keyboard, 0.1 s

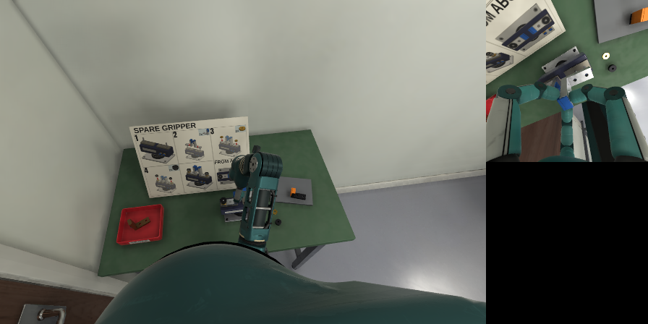R 4 683 354, -4 100 -1, 61 2 -80, 18, tips 0 -22 136, 10 6 136, -16 10 136. Base. Camera 845, 0 82 57, 100 0 0

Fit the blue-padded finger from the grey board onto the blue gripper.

> d1 f4 x15
